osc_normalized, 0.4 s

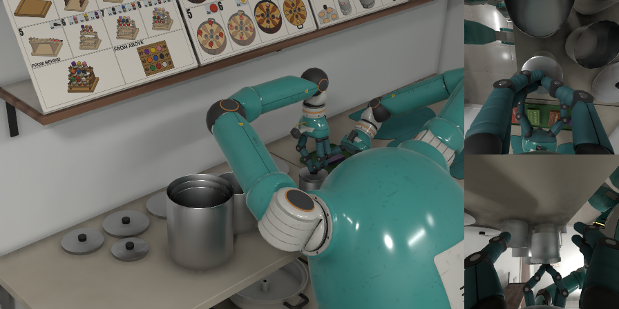R 375 -262 78, 0 77 -64, -100 0 0, 100, tips 0 -59 145, 12 58 147, -12 58 147. L 371 -163 151, -7 0 -100, 100 -1 -7, 0, tips 0 8 142, 12 -4 144, -12 -12 146. Base. Camera -751 1185 1110, 64 -60 -47, -68 -73 1

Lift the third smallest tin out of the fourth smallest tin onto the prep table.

[0.000, 0.000, 0.000, 0.000, 0.000, 0.000, -0.59, 0.000, 0.000, 0.000, 0.000, 0.000, 0.000, 0.000, 0.000, 0.000, 0.001, 0.000, -0.238, 0.000, 0.000, 0.000, 1.00, 0.000, 0.000, 0.000, 0.000, 0.000, 0.000, 0.000, 0.000, 0.000, 0.000, 0.000, 0.000]
